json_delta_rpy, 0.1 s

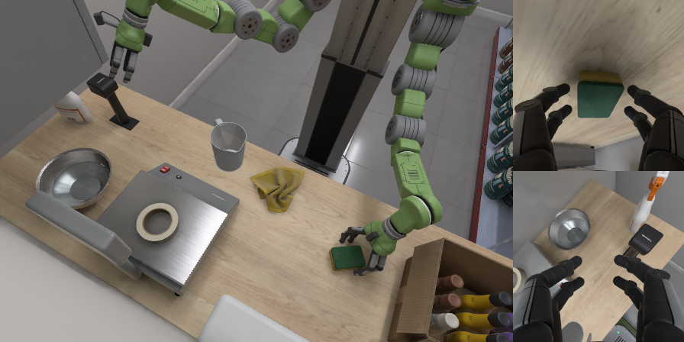R 623 -566 314, 45 -30 -84, -72 -68 -14, 46, tips 18 -31 146, 18 31 147, -18 31 147, -18 -31 146. L 695 269 37, 33 -25 -91, 75 65 9, 84, tips 18 50 146, 18 -50 147, -18 -50 147, -18 50 147. Camera 1083 86 909, -49 -21 -84, -46 89 5

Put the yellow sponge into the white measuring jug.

{"left": {"position": {"x": 0.4, "y": -0.8, "z": -0.9}, "rotation": {"roll": 0.0, "pitch": 0.1, "yaw": -0.5}, "grip": 0.52, "thumb": {"thumb_x": 0.0, "thumb_y": -5.0, "thumb_z": 0.0}, "index": {"index_x": 0.0, "index_y": 6.0, "index_z": 0.0}, "middle": {"middle_x": 0.0, "middle_y": 6.0, "middle_z": 0.0}, "ring": {"ring_x": 0.0, "ring_y": -6.0, "ring_z": 0.0}}}
